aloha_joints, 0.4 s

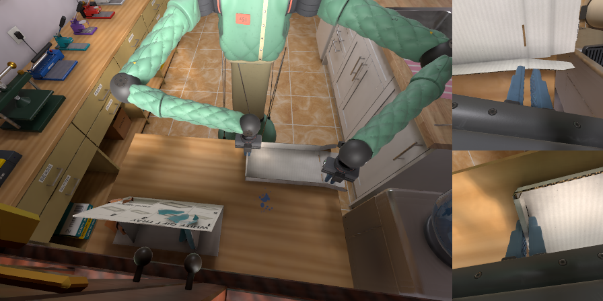R joints 77 29 -99 112 -108 80 -95, 633 18 22, 1 0 -100, 0 100 0, 6. L joints 78 57 -92 102 81 -80 27, 765 356 75, -1 0 -100, 32 95 0, 11. Torso joints 720. Base. Camera 1145 20 868, -52 -10 -85, -11 99 -5
[1.369, 1.003, -1.605, 1.782, 1.418, -1.391, 0.473, 0.10, 1.337, 0.500, -1.727, 1.950, -1.879, 1.400, -1.650, 0.05, 0.720, 0.000, 0.000, 0.000]

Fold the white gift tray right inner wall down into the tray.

[1.367, 0.986, -1.595, 1.673, 1.432, -1.384, 0.640, 0.00, 1.337, 0.500, -1.728, 1.950, -1.881, 1.399, -1.651, 0.00, 0.721, 0.000, 0.000, 0.000]
